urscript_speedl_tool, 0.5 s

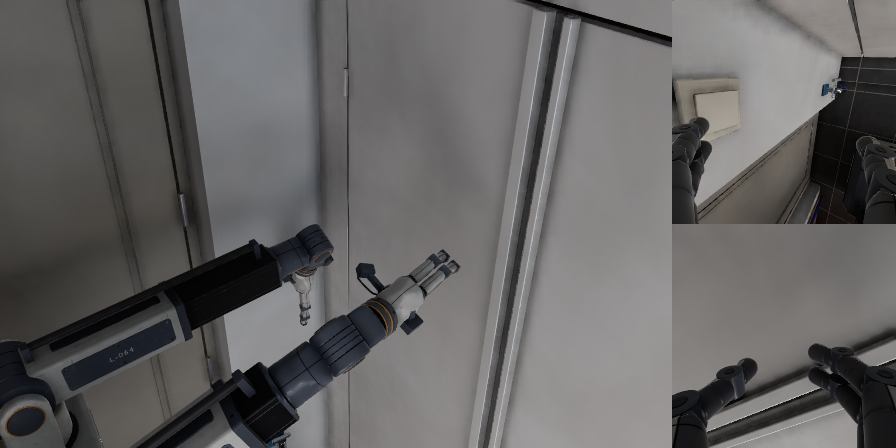R 157 646 839, 66 8 75, 38 -89 -24, 45, tips 0 -33 145, 12 29 146, -12 29 146. L -122 973 1202, -27 86 43, 45 50 -74, 126, tips 0 75 145, 12 -74 147, -12 -74 147. Camera 2000, -1 54 84, 100 1 0

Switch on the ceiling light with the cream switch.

speedl(in_tool([0.035, 0.126, 0.001, -0.90, 0.19, 1.02]), a=5) # right
rq_move(162) # right
set_thumb([0.000, -0.009, 0.002]) # right
set_index([0.000, 0.011, 0.002]) # right
set_middle([0.000, 0.011, 0.002]) # right
speedl(in_tool([0.025, 0.037, 0.057, 0.24, 0.04, 0.01]), a=5) # left
rq_move(0) # left
set_thumb([0.000, 0.000, 0.000]) # left
set_index([0.000, 0.000, 0.000]) # left
set_middle([0.000, 0.000, 0.000]) # left
